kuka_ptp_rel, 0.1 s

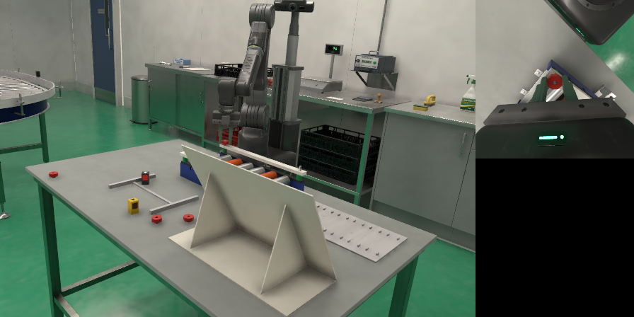R joints -28 7 126 0 48 165, 295 54 116, 0 0 -100, -69 72 0, 29. Torso joints 456. Base. Camera 1420 1218 569, -68 -66 -31, -71 71 6

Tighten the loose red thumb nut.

PTP_REL {A1 0.02, A2 0.01, A3 0.01, A4 0.01, A5 -0.01, A6 0.05}
GRIP(42.8)
